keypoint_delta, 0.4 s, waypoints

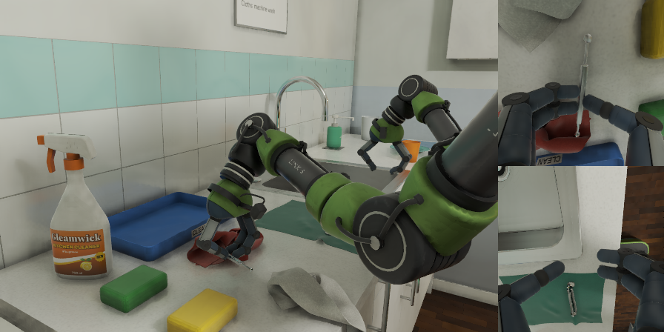R 381 278 1083, 1 100 0, 85 -1 -53, 39, tips 0 -29 130, 12 27 131, -12 27 131. L -37 345 683, -3 100 -2, -78 -4 -63, 3, tips 0 10 127, 12 -10 129, -12 -10 129. Base. Camera 381, 0 24 97, 100 -1 0

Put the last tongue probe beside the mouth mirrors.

R500500500496500502503500498t500500500i500500500m500500500 L593492571498500514499500491t500495498i500505498m500505498 B500500500
